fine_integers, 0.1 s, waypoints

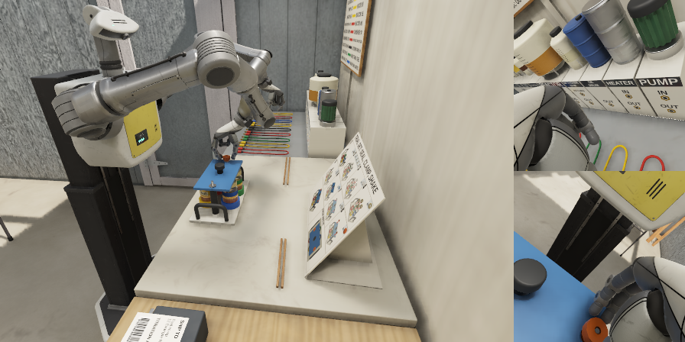R 388 93 143, -1 3 -100, -100 -2 1, 34, tips 14 26 134, 26 76 135, 7 76 136, -11 43 71. L 548 485 218, -1 0 -100, -67 -74 0, 19, tips 16 -26 123, 17 -76 123, 7 -47 80, -11 -43 71. Base. Camera 650 -869 583, -13 88 -46, 99 13 -2
38783,9333,14312,-22314,21944,410,3392,1449,2575,13412,2596,7589,13525,688,7584,13566,-1059,4298,7112,54815,48546,21804,29304,-11222,-63,1949,1555,-2567,12259,1713,-7594,12340,687,-4678,8013,-1055,-4340,7122,0,0,0

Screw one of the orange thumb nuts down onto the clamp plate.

38595,9490,14429,-29782,9974,270,3385,1419,2594,13409,2590,7642,13532,689,7577,13569,-1058,4298,7122,54792,48522,21843,29363,-11116,-64,1977,1583,-2554,12264,1742,-7563,12336,689,-4677,7995,-1056,-4329,7067,2,12,9
